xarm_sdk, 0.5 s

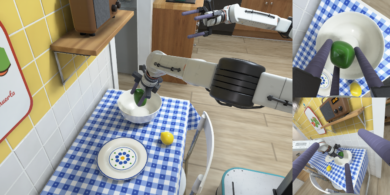R 588 -332 409, 82 57 -7, 55 -73 40, 116. L 769 -62 126, 39 -16 -91, -65 -75 -14, 67. Camera 550 727 772, 18 -76 -62, -97 -24 1
right.set_servo_cartesian([588.5, -332.3, 408.7, 100.0, -66.1, 115.9])
right.set_gripper_position(850)
left.set_servo_cartesian([769.2, -61.5, 125.9, -171.1, -23.2, -44.5])
left.set_gripper_position(491)

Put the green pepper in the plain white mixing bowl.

right.set_servo_cartesian([588.5, -331.4, 409.0, 100.0, -66.0, 116.0])
left.set_servo_cartesian([774.7, -72.3, 59.1, -170.9, -23.8, -45.7])
left.set_gripper_position(294)
